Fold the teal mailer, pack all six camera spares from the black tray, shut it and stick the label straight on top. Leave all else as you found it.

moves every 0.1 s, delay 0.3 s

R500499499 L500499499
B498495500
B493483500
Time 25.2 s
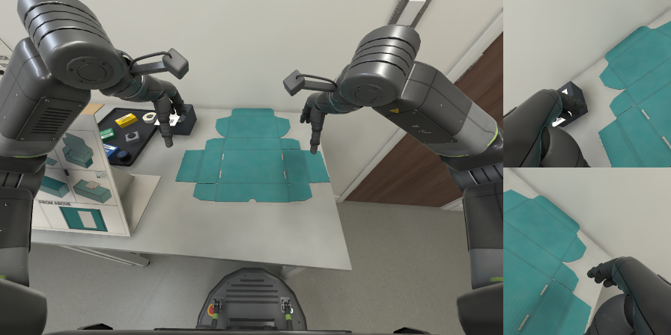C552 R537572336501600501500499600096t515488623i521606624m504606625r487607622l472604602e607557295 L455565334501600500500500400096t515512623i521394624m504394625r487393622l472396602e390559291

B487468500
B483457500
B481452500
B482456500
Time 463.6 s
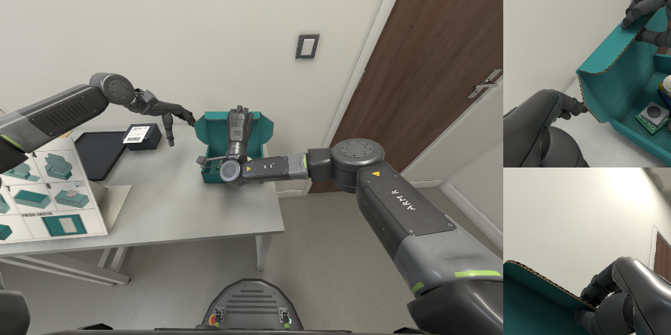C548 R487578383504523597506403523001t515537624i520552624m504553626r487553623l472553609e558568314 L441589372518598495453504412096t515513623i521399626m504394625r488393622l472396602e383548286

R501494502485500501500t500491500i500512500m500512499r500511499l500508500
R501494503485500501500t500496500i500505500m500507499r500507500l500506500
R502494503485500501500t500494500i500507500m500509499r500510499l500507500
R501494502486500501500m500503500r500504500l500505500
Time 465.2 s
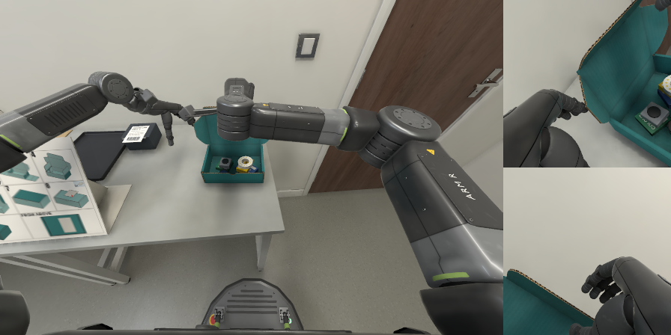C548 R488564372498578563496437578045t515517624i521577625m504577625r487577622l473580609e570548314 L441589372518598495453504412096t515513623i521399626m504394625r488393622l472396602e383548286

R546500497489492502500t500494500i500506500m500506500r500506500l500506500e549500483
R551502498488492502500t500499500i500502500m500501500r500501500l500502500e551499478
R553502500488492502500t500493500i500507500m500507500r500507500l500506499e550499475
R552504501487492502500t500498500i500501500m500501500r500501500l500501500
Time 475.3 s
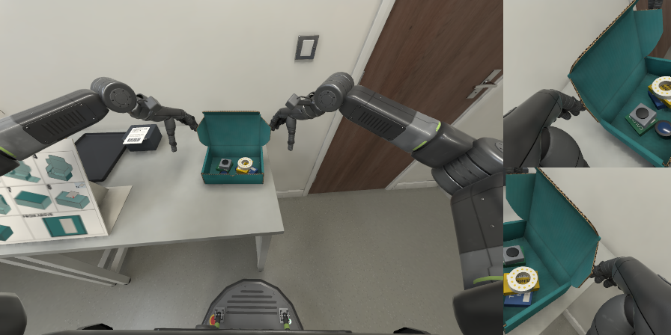C548 R525590368484599494452497588096t516488623i520606624m504606626r487607622l472604602e604556300 L444590366518598495455504411096t515513623i520395624m504394625r488393622l472396602e380548283

R493499494i501497501 L506500496
R494499495i501497501 L506499496
R494500496i501496501 L506499496i502497499
R494500496i502496501 L505499497
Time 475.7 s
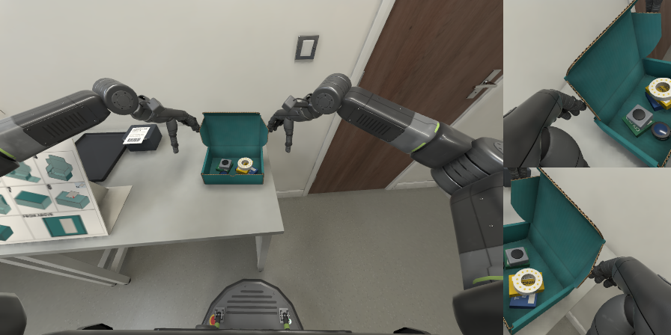C548 R522590366484599494453498588096t516488623i520604624m504606626r487607622l472604602e604556301 L446590365518598495455504411096t515512623i520394624m504394625r488393622l472396602e380548283

R494500496i502496501 L505499497i503498499
R495500496i502496501 L505499498
Ri502497501
Ri502498501
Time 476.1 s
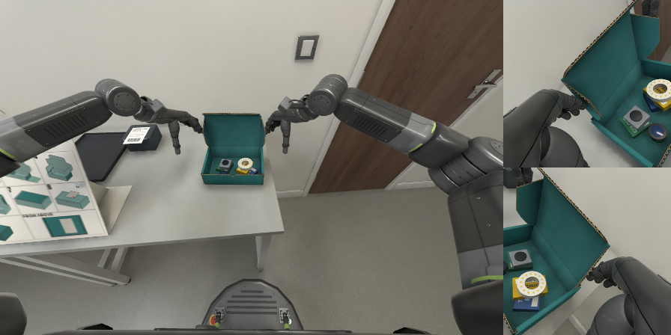C548 R520591364484599495453497588096t516488623i520599625m504606626r487607622l472604602e603557301 L448591364518598495455504411096t515512623i521393624m504394625r488393622l472396602e380548283

Ri502498501 Li502499500
hold
Ri501499500
Ri501500500
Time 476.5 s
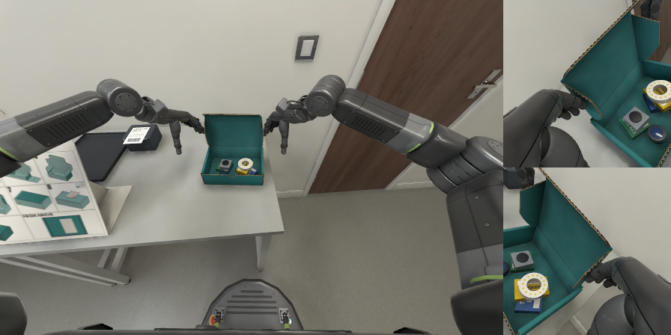C548 R519591364484599494453497588096t516488623i521596626m504606626r487607622l472604602e603557302 L449591364518598495455504411096t515512623i521393623m504394625r488393622l472396602e380548283

Ri501501500 Li502500500
Ri501502500
hold
Ri501503499
hold
Ri501504499 Li501501500
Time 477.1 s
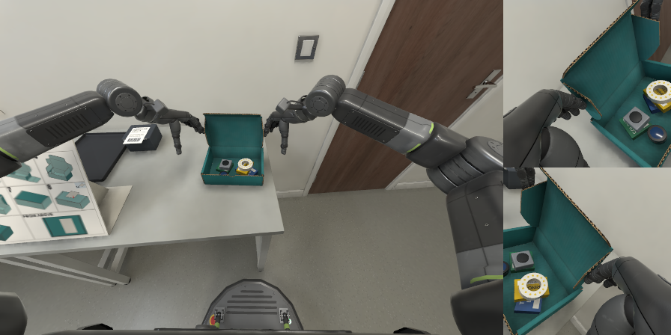C548 R519591364484599494453497588096t516488623i521594627m504606626r487607622l472604602e602557302 L449591364518598495455504411096t515512623i521393624m504394625r488393622l472396602e380548283

Ri501504499
hold
Ri500503499 Li501502501
R499500498i500503500 L501500498i501503501
R499500497i500502500 L501500497i501505502
